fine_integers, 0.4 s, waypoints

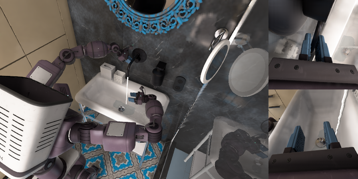R 690 -296 938, -16 97 -19, 99 17 0, 45. L 905 -169 1113, 36 -63 -68, -93 -27 -24, 14. Camera -47 -605 1866, 64 25 -72, 43 -90 7
68991,-29588,93789,-12068,-14363,-10033,4466,90474,-16931,111314,20374,-16942,10720,1389

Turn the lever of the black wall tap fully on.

68993,-29560,93744,-12076,-14356,-10027,4466,90714,-16777,111990,20473,-16504,11023,3990
